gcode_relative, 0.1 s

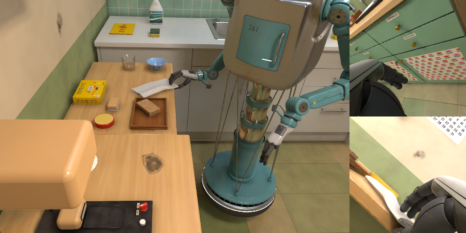R 189 -414 804, 59 -45 -67, 54 -40 74, 28, tips 15 30 125, 24 72 125, 6 73 125. L 290 220 773, 0 0 -100, -100 0 0, 96, tips 15 12 123, 21 -106 124, 4 -106 125. Camera 1169 469 1519, -61 -54 -58, -68 73 3

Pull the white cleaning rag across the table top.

T1 G91 G1 X-0.4 Y0.1 Z2.2 A0.0 B0.0 C0.0 S23.9
T1 M100 (thumb) 0.0 0.9 0.0
